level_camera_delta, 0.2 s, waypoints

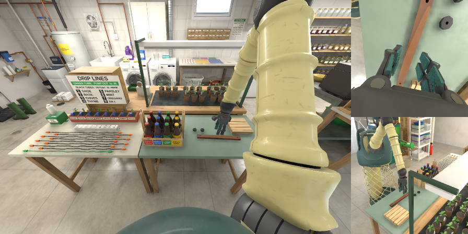R 328 623 626, 0 100 -1, 6 1 100, 46. Base. Camera 1515, 0 62 78, 100 0 0

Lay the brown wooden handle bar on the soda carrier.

R515543503501500499500 B500500500
